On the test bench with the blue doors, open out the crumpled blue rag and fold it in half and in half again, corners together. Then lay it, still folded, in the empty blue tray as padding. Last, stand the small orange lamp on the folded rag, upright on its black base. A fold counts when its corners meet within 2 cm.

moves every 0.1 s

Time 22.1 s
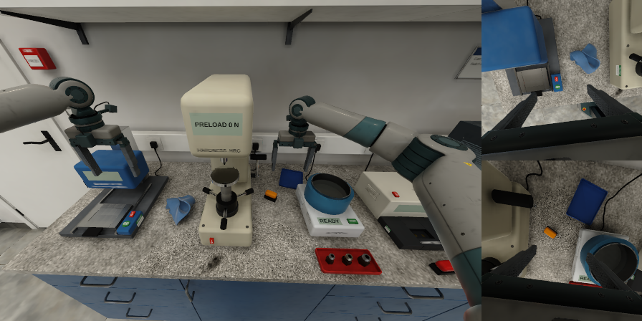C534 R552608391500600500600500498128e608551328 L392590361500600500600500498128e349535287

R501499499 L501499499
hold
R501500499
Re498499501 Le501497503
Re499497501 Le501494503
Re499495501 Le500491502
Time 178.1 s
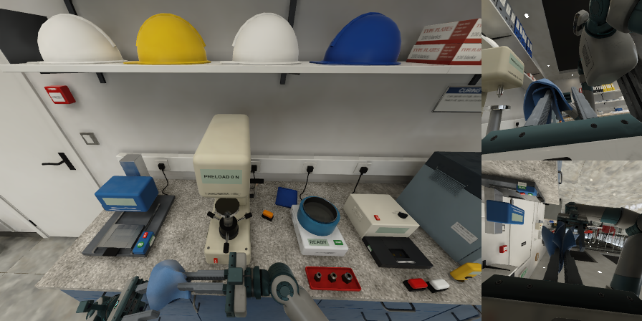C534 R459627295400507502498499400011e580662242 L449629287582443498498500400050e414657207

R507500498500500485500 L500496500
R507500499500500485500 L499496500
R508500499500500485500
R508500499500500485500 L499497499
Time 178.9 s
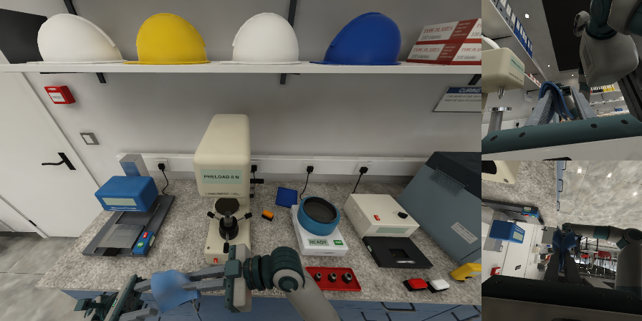C534 R463628295408539502498500400011e576660258 L448627288582443498498500400050e413657207

Re488499509
hold
hold
R502499499
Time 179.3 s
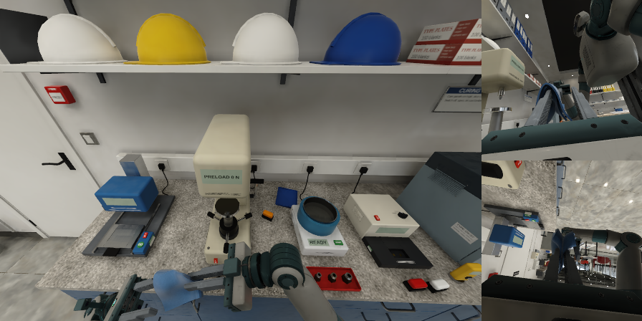C534 R464628295410544502497500400011e573660260 L448627288582443498498500400050e413657207

hold
hold
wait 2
L493507499
L486515499501500500500e490499505
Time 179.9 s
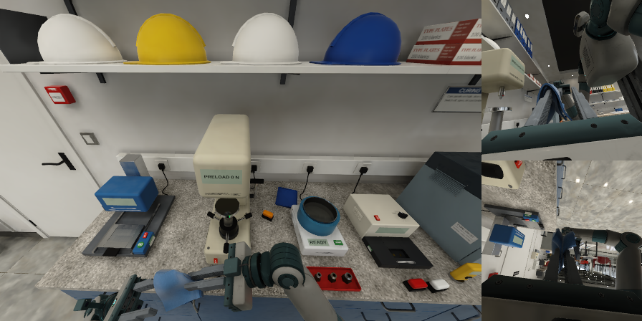C534 R464628295410544502498500400011e573660260 L447628288582443498498500400050e413657207

L479522500
L477524501
R500499499 L479524502501500505500
R503501500501501500500 L483523502501500510500
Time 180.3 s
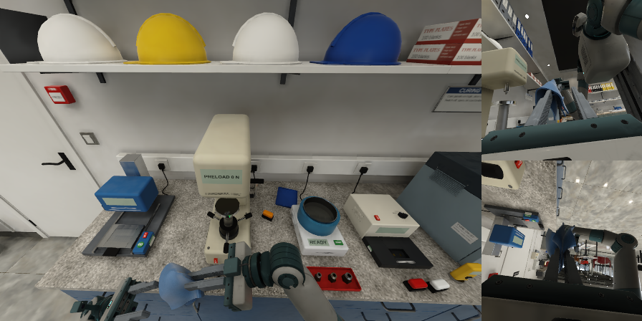C534 R464628295410544502497500400011e573660261 L440636289583444498498501400050e409656210

R515509506504504500500 L488521503501500517500e461486504
R529519512507507500500 L491520504500500523500e452481501
R540526518509510500500 L493519505501500526500e451478500
R546530520510511500500 L495518505501500528500
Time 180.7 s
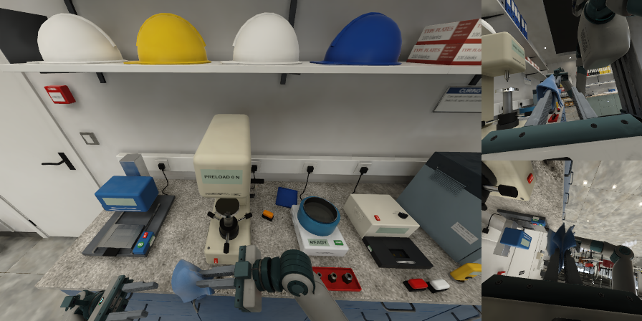C534 R471633298411544510492505400011e581660254 L437642290592462498498500400050e397652211

R548531521510512499500 L496518505501500528500
R549531522511513499500 L498519506501500528500
R548530523512513498500 L501521506501500528500
R547528524514513497500 L505523505501500528500
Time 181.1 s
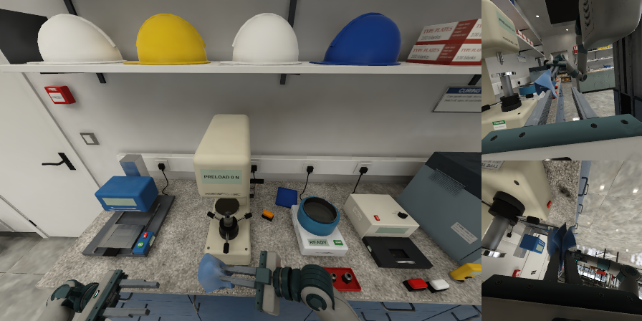C534 R485642306413542526480516404011e596658239 L436648292600491497497501400050e387647211

R546526525517513494500 L512524504501499529500
R546523525521514490500 L518526503501499529500
R545520525523514488500 L522526502501499529500
R545519525524515486500 L523526502501500528500
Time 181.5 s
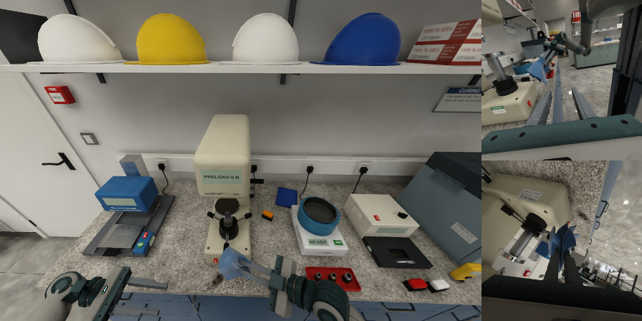C534 R501651315423542548468540414011e605654225 L441657294597526497497500400050e382643211

R545517526524515486500e503493458 L523526502501500528500
R544517527524515486500 L523526502501500528500
R543516528524514486500 L523526502501500528500
R540516528524514485500 L521524502501500527500
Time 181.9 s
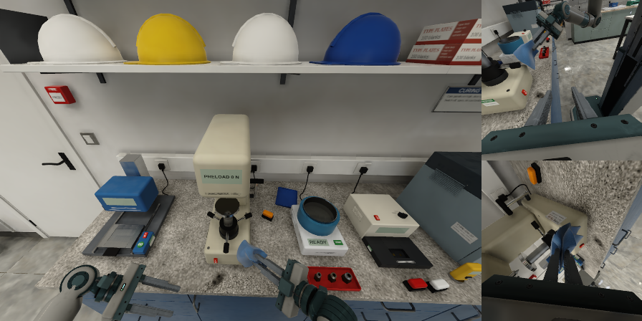C534 R514657324438537569464565433011e606652213 L449666295585553497497500400050e379642213

R534515527522513482500 L515517501501499519500
R528514526520512480506 L508509501501499511500
R522514525517512477500
R518513524515511475500
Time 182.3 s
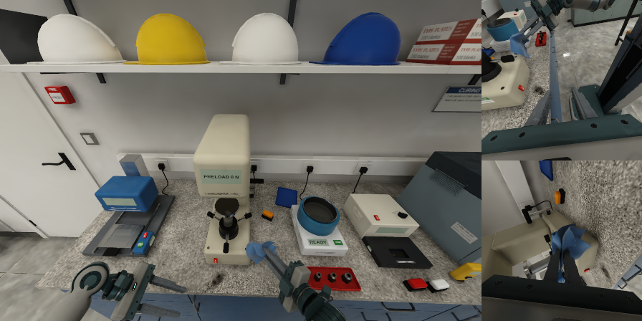C534 R523661333455532583473584453011e597653205 L451669295577564498497500400050e378642216

R514512524514511474500
R513512525513511474500
R512511526513511474500e444511496
R512510524512510475500e446509497
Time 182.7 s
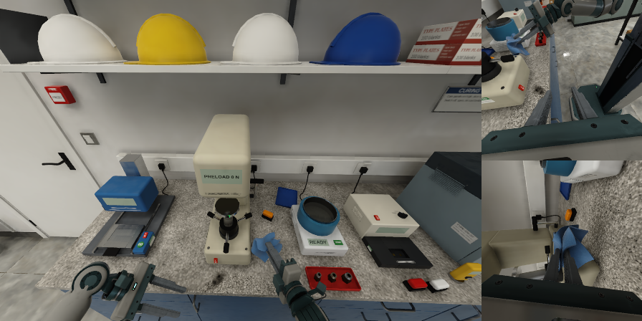C534 R527665340471530591492594467011e581658202 L451669295577564498497500400050e378642216

R508507517509508482500e459506498
Re475503498
hold
hold
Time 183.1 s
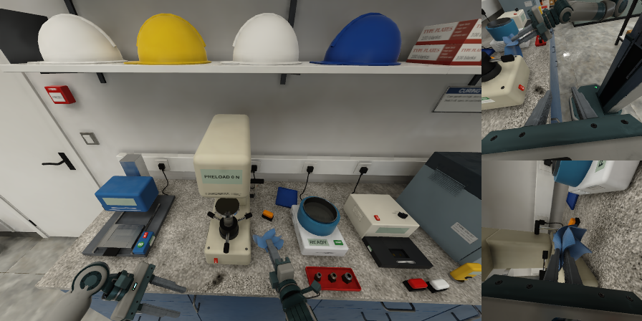C534 R529667344482526595504596474011e571659202 L451669295577564498497500400050e379643216

R502499499501500499500
R501499499
hold
hold
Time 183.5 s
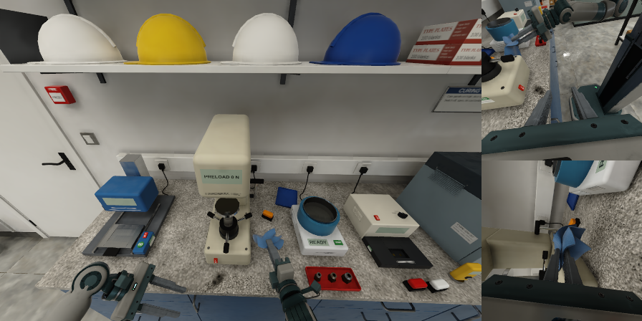C534 R529667344482526595505597475011e571659202 L451669295577564498497500400050e379643216

hold
hold
hold
hold
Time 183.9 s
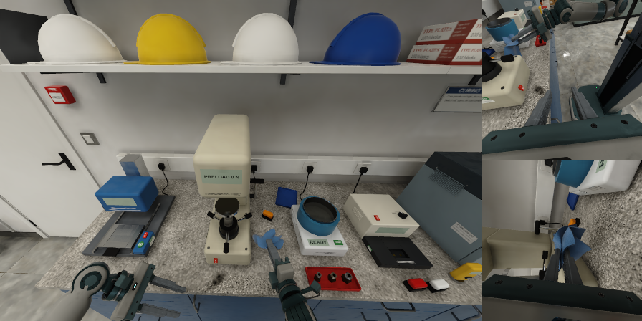C534 R529667344482526595505597475011e571659202 L451669295577564498497500400050e379643216

hold
hold
hold
R512502502499500499500
R522505504497500499500
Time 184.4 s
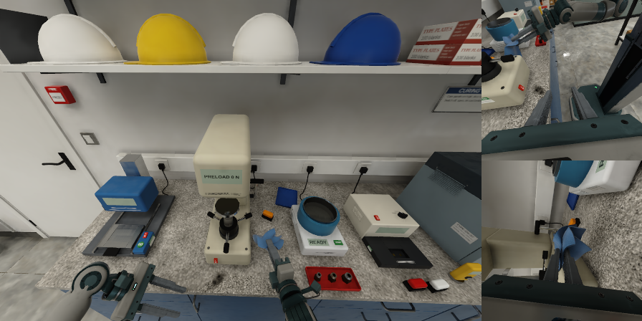C534 R529667344482526595505597474011e571659202 L451669295577564498497500400050e379643216

R529510503496499499500 L501499499
R528513499496499499500
R519516492
R509517485
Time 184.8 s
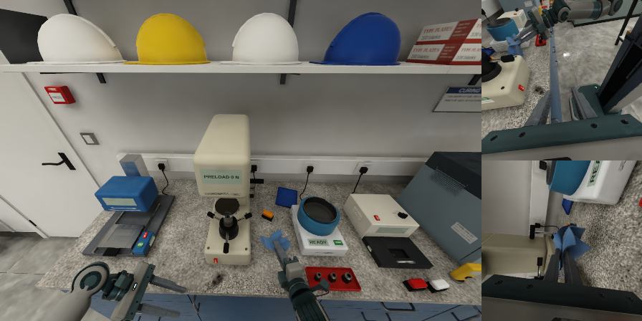C534 R537671345482530594506595470011e580658203 L451669295577564498497500400050e378642216

R501517479
R496516476
R494516476
R493516476
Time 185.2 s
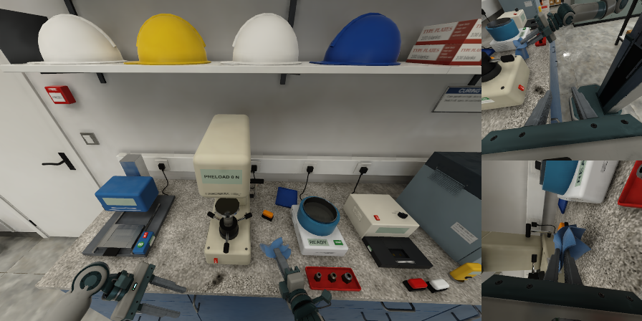C534 R537676338482531593506595470011e578656196 L451669295577564498497500400050e379642216

R493516476
R492516476
R492516476
R493515476
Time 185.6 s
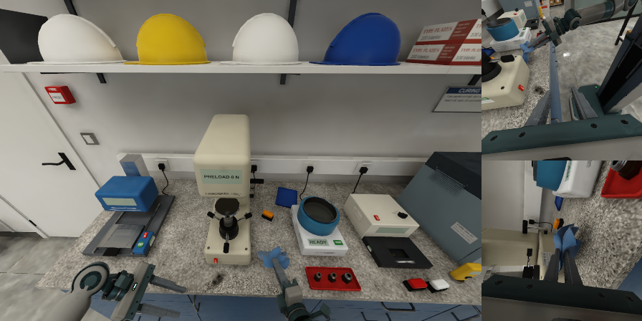C534 R534682331482531593506595470011e572653188 L451669295577564498497500400050e379642216

R493515475
R493516475
R493516476
R493516476
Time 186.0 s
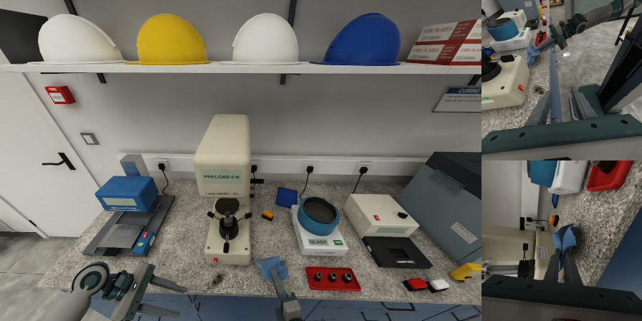C534 R532687324482530594506595470011e567650181 L451669295577564498497500400050e379642216

R494515476
R494515475
R495512476
R495511477
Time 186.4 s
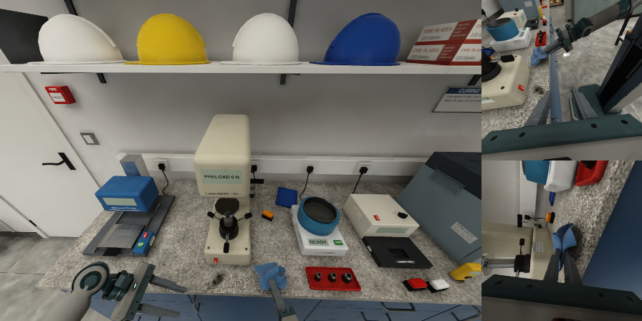C534 R530691316482530594506595470011e562647174 L451669295577564498497500400050e379643216

R496509478
R497508479
R498506484499500500500
hold
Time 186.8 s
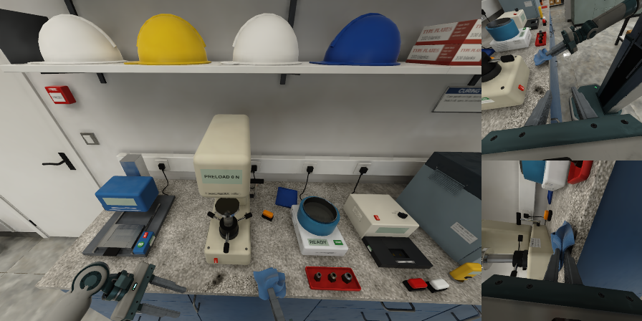C534 R528694310482530594506595470011e558643170 L451669295577564498497500400050e379643216

hold
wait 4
R501500500
hold
hold
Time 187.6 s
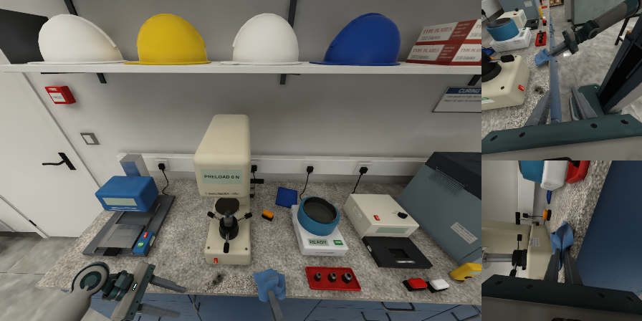C534 R528694309482531593506595470011e558643169 L451669295577564498497500400050e379643216

R500501497501500501500 L520499505502501506495e510510514
R499502494502501501500 L540498510503502511500e520519531
R497502490503501501500 L557497514504503515495e531527548
R497502489504501501500 L563497516505503517500e539529558
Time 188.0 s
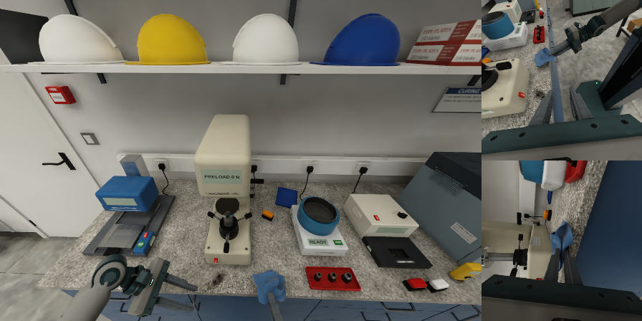C534 R528695308482529594505596471011e555642168 L461669297571570498495502400040e384647224

R496502489504500501500 L564496517505502517495e544528564
R497502490504500501500 L564496517505502517500e538519574
R498501492503500501500 L564497517505502517495e531508584
R499501495 L563498517505503517500e528499592
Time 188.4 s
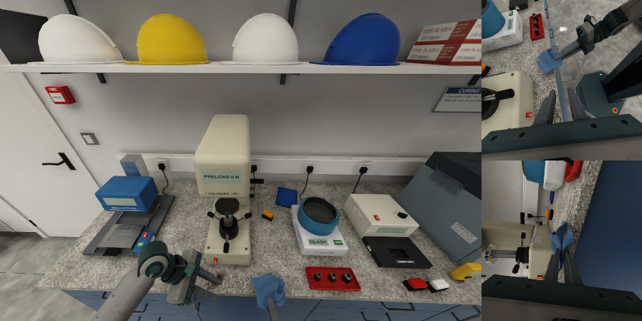C534 R526695304482525595504597476011e551640166 L483669303555584501492506401030e395654246

L563501517505503516495e531492595
L563503517505503515500e537486595
L563504517505503515495e543480593
L563505517505503515500e550474591
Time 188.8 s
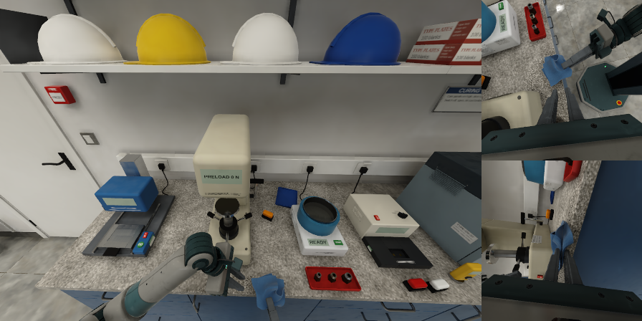C534 R526696304482524595504597476011e550640165 L503670309540592504487510401020e407651275

L562505517504503515495e556467589
L562506517504503514500e561462582
L560508517504502513495e565468563
L559512515503502511500
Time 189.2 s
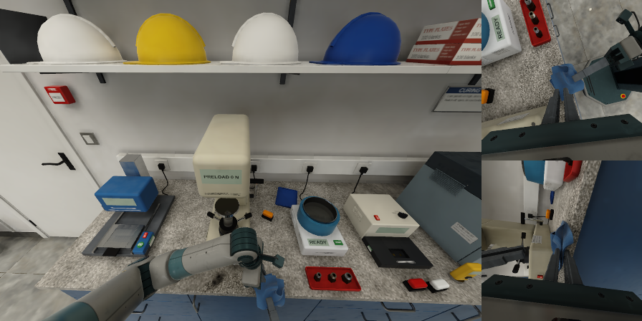C534 R526696304482524595504597476011e550640165 L522672315525597507483512402010e425641301

L555517513502501507497
L551521511
L545526510501500501497
L539530508
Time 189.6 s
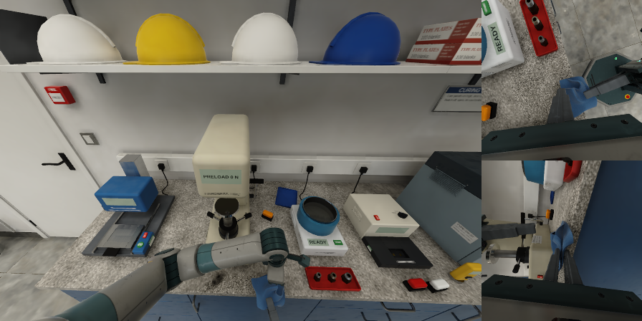C534 R526696304482524595504597476011e550640165 L536678318520598508481512402000e442638306

L529533505500500499500
L518533502
L509525501
hold
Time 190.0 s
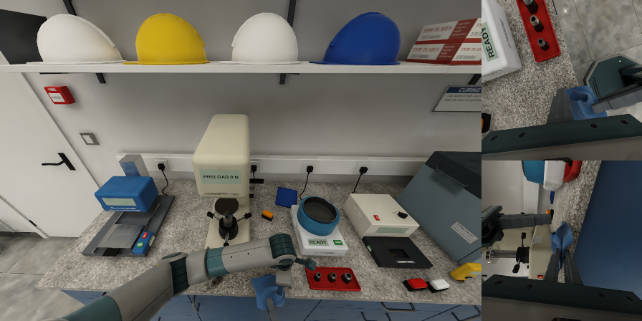C534 R526696304482524595504597476011e550640165 L544688320520598508482512402000e448639304

hold
hold
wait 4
R499499499 L499499499
R498499499 L498499499
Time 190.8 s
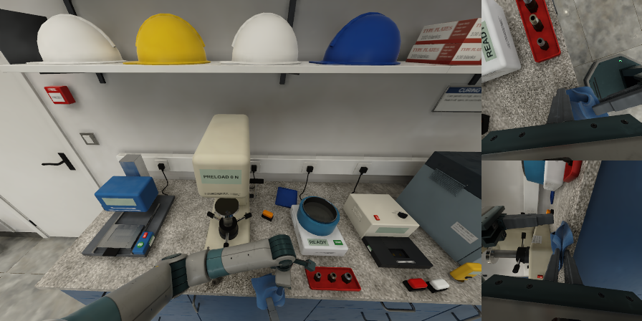C534 R526695304482524595504597476011e550640165 L544689320520598508482512402000e448640303

hold
hold
hold
hold
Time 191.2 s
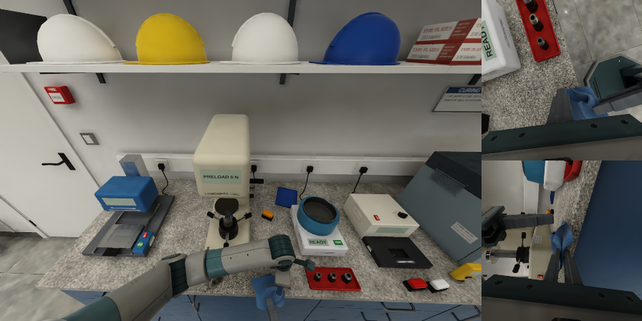C534 R525695304482524595504597476011e549640165 L544689320521598508482512402000e447640303

L499506500
L498512500
L498513500
hold
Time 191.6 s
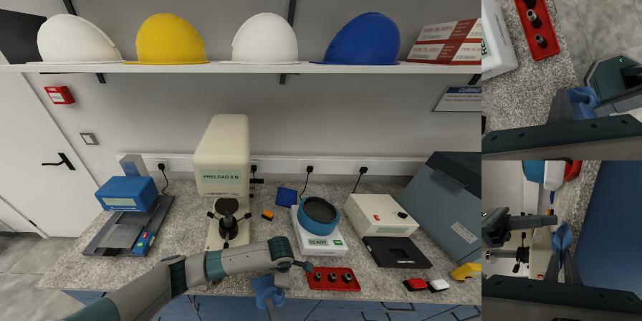C534 R525695304482524595504597476011e549640165 L543692320520598508481512402000e447641303

hold
hold
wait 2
L499501499
L499504499
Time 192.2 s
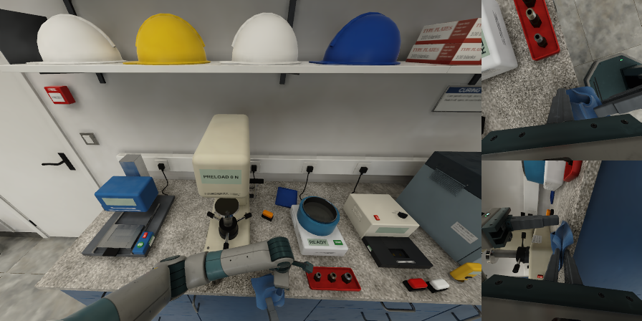C534 R525695304482524595504597476011e549640165 L543693320520598508482512402000e447641302

L499506499
L499507499
L500507499
L500507499
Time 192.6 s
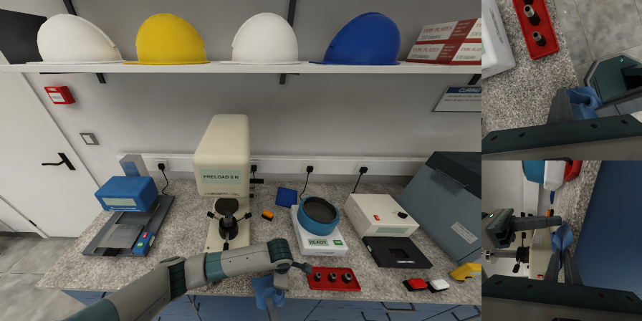C534 R525695304482524595504597476011e549640165 L543695320520598508482512402000e446641302

L500507499
L500507499
hold
L500499499
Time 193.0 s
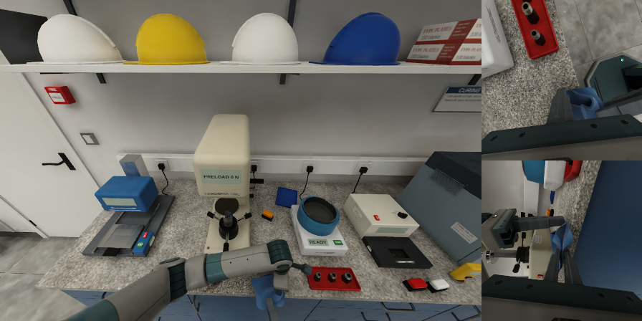C534 R525695304482524595504597476011e549640165 L543697320521598508482512402000e447642301

hold
hold
hold
hold
hold
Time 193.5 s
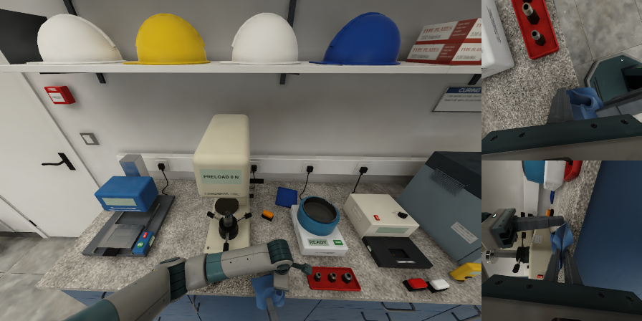C534 R525695304482524595504597476011e549640165 L543696320520598508482512402000e447642301

L499500500
L497500503500500499500
L495501507
L492501510
L491501512
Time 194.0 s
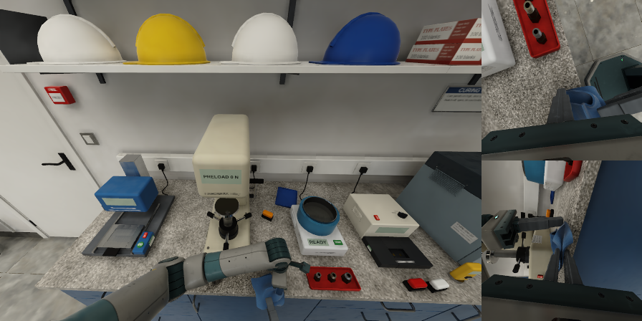C534 R525695304482524595504597476011e549640165 L542697322521597508482512402000e445641302

L490501512
L489501512
L488501512501500500500
L488501511
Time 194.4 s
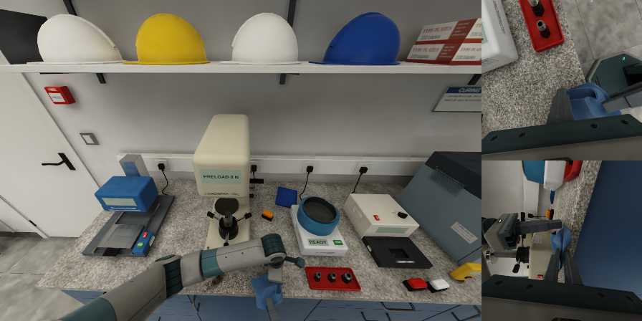C534 R525695304482524595504597476011e550640165 L540697325521597508482512402000e442641303

L491501508
hold
hold
hold
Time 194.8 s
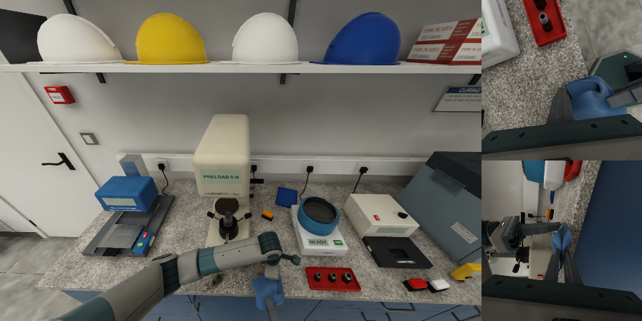C534 R525695304482524595504597476011e549640165 L537697328521597508482512402000e441640303

hold
L502493499498500503500
L506487498497500506500
L510483495496500508500
L512483489496500507500
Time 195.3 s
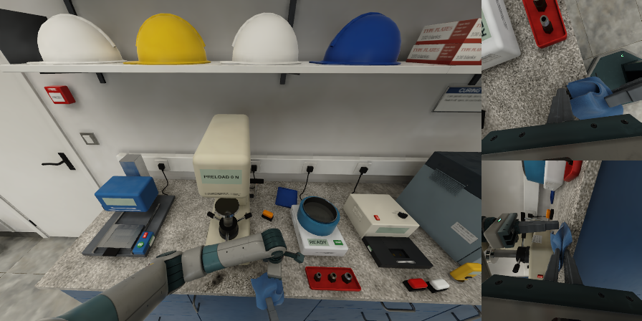C534 R525695304482524595504597476011e550640165 L539695327517598506481509402000e445638305

L512486484497500505500
L510489478
L504496476
L499501478
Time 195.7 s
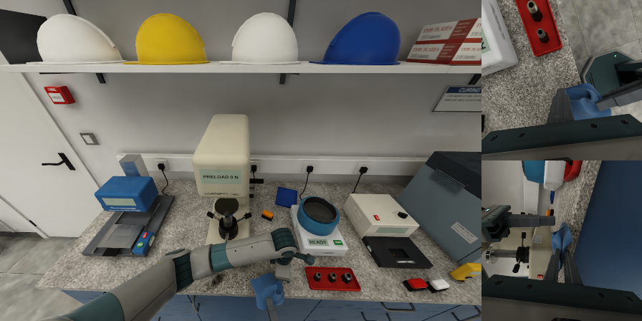C534 R525695304482524595504597476011e549640165 L542691322513599503481506402000e451638306

L496504484
hold
hold
hold
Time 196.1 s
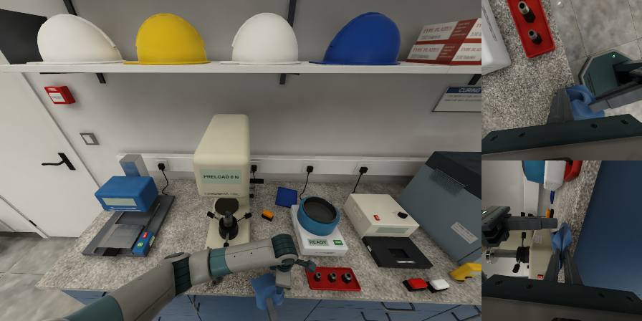C534 R525695304482524595504597476011e549640165 L541692318513599503481506402000e450639304

hold
L496504499
L494508499500500501500
L493508499
hold
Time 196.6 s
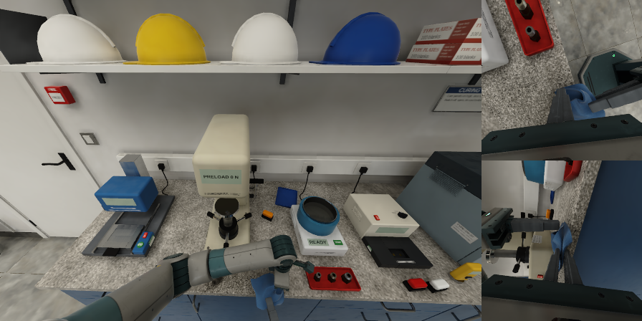C534 R525695304482524595504597476011e549640165 L540694318512599503481505402000e449640304

hold
hold
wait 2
L500501499
L500503499
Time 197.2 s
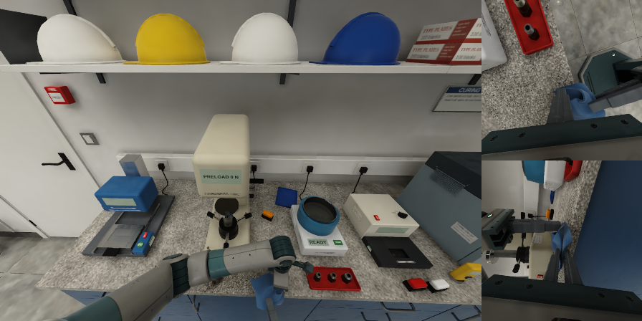C534 R525695304482524595504597476011e549640165 L539695318512599503481505402000e448640303

L500505499
L500507499
L500507499
L500508499
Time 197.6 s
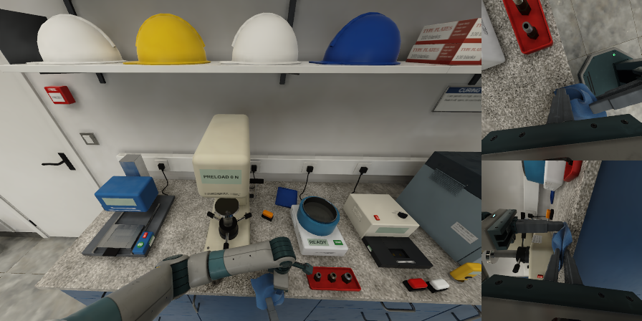C534 R525695304482524595504597476011e549640165 L539696318512599503481505402000e449640303

L499508499
L500499499
hold
hold
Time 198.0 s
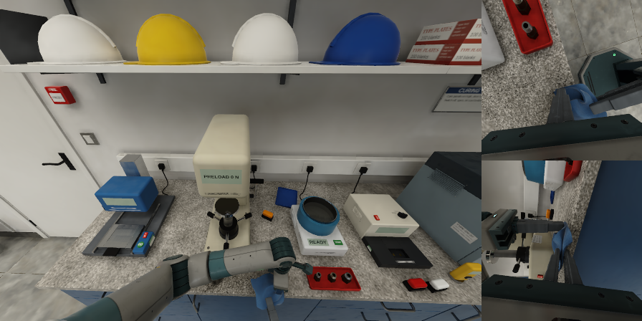C534 R525695304482524595504597476011e549640166 L540697318512599503481505402000e449640303

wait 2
L499500499
hold
L498500501
L497501503
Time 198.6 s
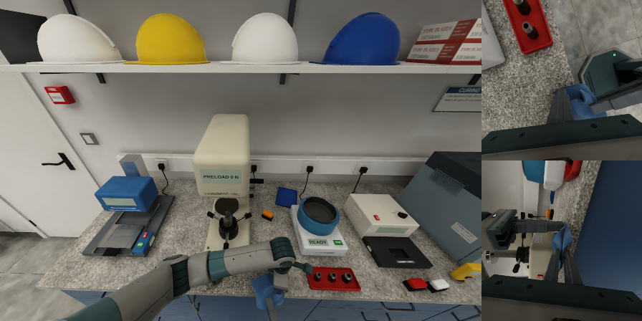C534 R525695304482524595504597476011e549640165 L540697318512599503481505402000e449640303

L495501505
L494501507
L494501507501500499500
L494501507
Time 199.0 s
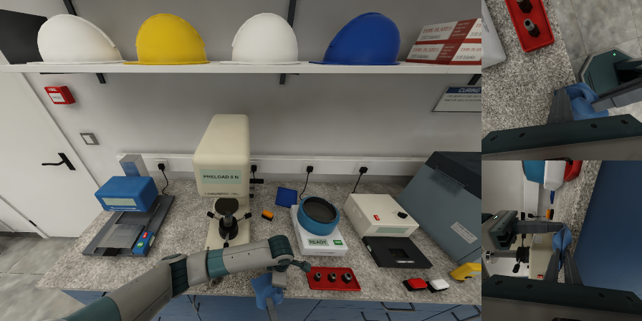C534 R525695304482524595504597476011e550640166 L538697320512599503481505402000e447640304

L493501507
L493501507
L493501508
L493501507
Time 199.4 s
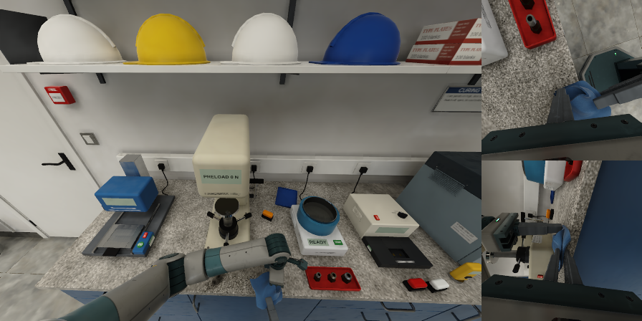C534 R525695304482524595504597476011e550640166 L537697322513599503481506402000e445640304

L493502507
L493501506
L495501505
hold
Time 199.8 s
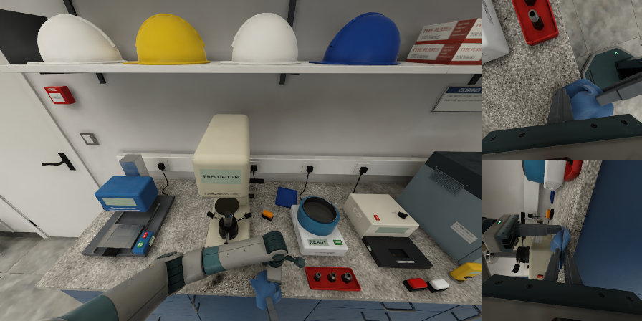C534 R525695304482524595504597476011e550640166 L535697323513599503481506402000e444639305

L497501502
hold
hold
R500500495 L498501497
R500500492 L498501494
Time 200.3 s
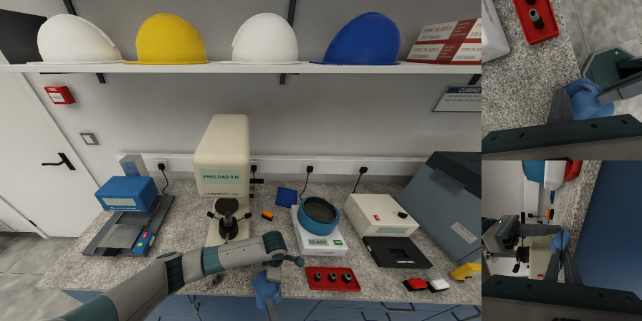C534 R525695304482524595504597476011e550640165 L535697323513599503481506402000e444639304

R500501489 L498501490
R499501487 L498501489
R499501487 L499501488
R500501487 L499501489
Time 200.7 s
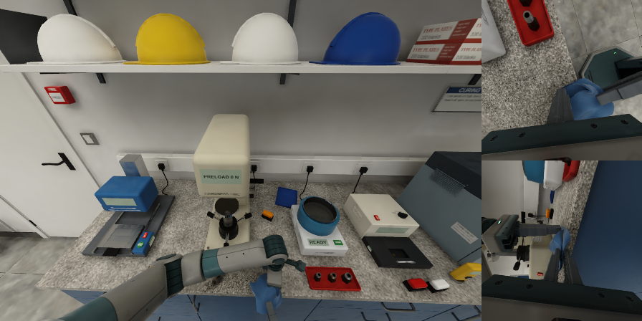C534 R525696301482524595504597476011e549638164 L535697320513599504481506402000e444640303

L499501491
hold
hold
R500500498
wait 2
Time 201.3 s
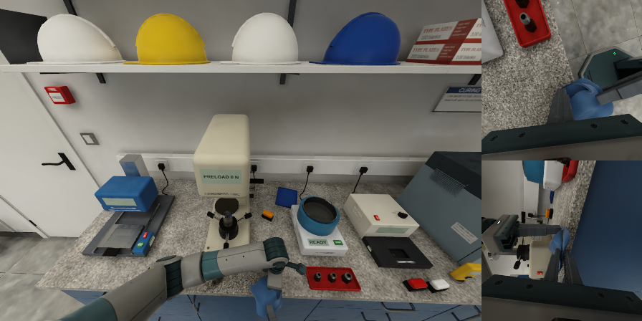C534 R525696299482524595504597476011e549637162 L535697318513599504481506402000e444641303

R500500498500500500540
R500500498500500500540
R500500499500500500540
R500499499500500500528
